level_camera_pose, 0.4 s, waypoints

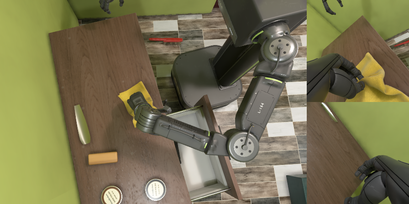R -150 787 573, 0 100 0, -84 0 -54, 45, tips 13 10 104, 18 68 105, 3 68 105, -10 69 102, -23 70 92. L -41 867 187, 0 100 0, 46 0 -89, 0, tips 14 -37 102, 18 -49 105, 3 -48 104, -10 -45 102, -23 -47 92. Camera 1719, 1 98 22, 100 -1 0
R462697393500600500416500446045t500500500i500500500m500500500r500500500l500500500 L490717297500600500546500411000t500500500i500500500m500500500r500500500l500500500

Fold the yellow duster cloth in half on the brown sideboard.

L490716297500600500546500411000t500492497i499508497m500503499r500501500l500501500
